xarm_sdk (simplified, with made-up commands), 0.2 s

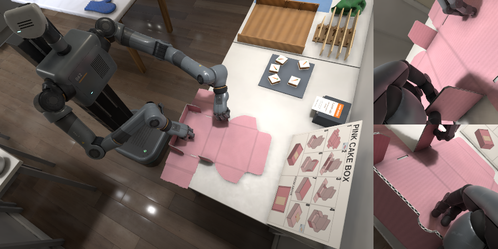R 579 -47 822, -8 -1 -100, 96 26 -8, 69, tips 17 3 123, 28 90 125, 6 86 124, -13 41 65. L 750 111 854, 40 5 -92, -12 99 0, 0, tips 17 -36 108, 24 -51 109, 6 -44 70, -13 -40 62. Base. Camera 922 -343 1768, -33 33 -89, 89 43 -17
right.set_servo_cartesian([579.0, -47.4, 821.6, -175.6, -0.9, 104.8])
right.set_gripper_position(610)
right.move_thumb(17.5, 2.7, 123.3)
right.move_index(27.5, 90.1, 124.8)
right.move_middle(5.6, 86.2, 123.9)
right.move_ring(-13.2, 40.7, 64.8)
left.set_servo_cartesian([750.1, 110.7, 854.0, -179.9, 23.7, -173.2])
left.set_gripper_position(0)
left.move_thumb(17.4, -36.4, 107.5)
left.move_index(24.3, -50.9, 109.2)
left.move_middle(5.6, -44.0, 70.2)
left.move_ring(-13.2, -40.5, 62.0)
base.move(0.0, 0.0, 0.0)

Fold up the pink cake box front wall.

right.set_servo_cartesian([577.6, -51.3, 799.6, -171.3, -0.1, 104.4])
right.move_thumb(17.2, 4.1, 123.5)
right.move_index(27.6, 90.6, 125.3)
right.move_middle(5.6, 87.2, 124.5)
right.move_ring(-13.2, 40.7, 64.9)
left.set_servo_cartesian([738.5, 112.5, 858.8, -180.2, 31.1, -173.8])
left.set_gripper_position(3)
left.move_thumb(21.5, -56.8, 95.1)
left.move_index(23.3, -30.1, 91.8)
left.move_middle(5.6, -44.0, 67.2)
left.move_ring(-13.2, -40.5, 59.0)
